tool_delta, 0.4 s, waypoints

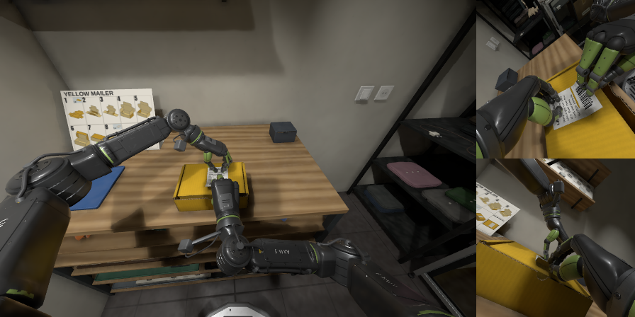R -69 403 344, -20 56 80, -5 -82 56, 0, tips 15 39 124, 24 51 125, 6 51 126, -10 43 56, -22 42 51. L -73 411 427, 3 100 -5, -99 3 -14, 10, tips 16 -37 121, 21 -61 123, 4 -64 123, -12 -67 121, -28 -71 109. Base. Head 0 40. Camera 503, 0 64 77, 100 0 0

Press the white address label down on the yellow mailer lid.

R500504493500499501512t500489500i500511500m500511500r500499502l500500502 L501505514497502500529t498518504i501485503m500492505r500497501l500500500 B500500500 E503501
